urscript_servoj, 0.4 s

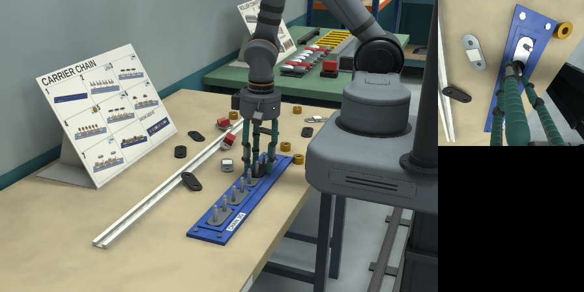R joints 80 -91 33 136 -2 12 37, 348 -103 881, 1 1 -100, -51 -86 -1, 48. Torso joints 799. Base. Camera -92 1107 1471, 38 -84 -39, -91 -41 0
servoj([1.4009, -1.5916, 0.5741, 2.3800, -0.0290, 0.2051, 0.6498])
rq_move(159)
set_torso([0.799])
set_base([0.000, 0.000, 0.0000])

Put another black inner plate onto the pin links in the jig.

servoj([1.4028, -1.5938, 0.5810, 2.3800, -0.0261, 0.1963, 0.6512])
rq_move(124)
